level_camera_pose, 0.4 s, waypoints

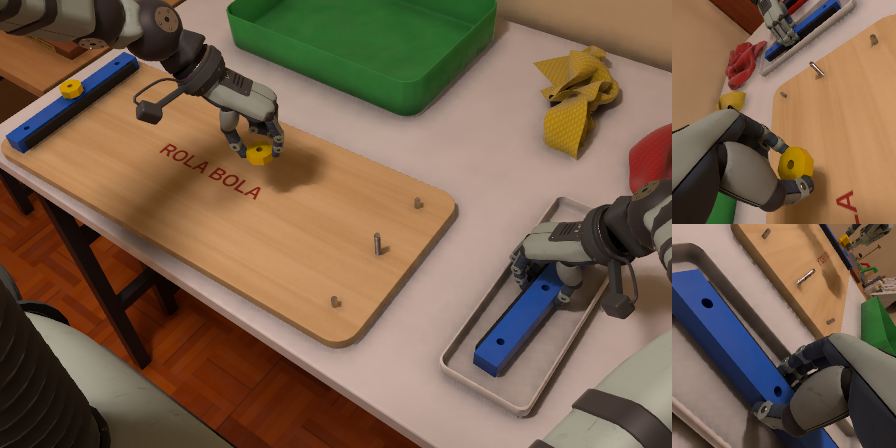R 187 702 501, 0 100 0, -80 0 60, 29, tips 14 18 104, 16 59 105, 3 59 105, -11 58 102. L -154 618 684, 0 100 0, -100 0 8, 17, tips 13 -20 104, 12 -60 105, 5 -38 53, -9 -36 47. Base. Camera 1485, -6 75 66, 100 8 0
R547676375500600500420500560029t500500500i500500500m500500500r500500500 L462654421500600500400500508017t500500500i500500500m500500500r500500500 B500500500

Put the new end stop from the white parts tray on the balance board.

R547674375500600500420500560014t502538483i501476491m500488496r501495499 L462654421500600500400500508002t501485496i502515496
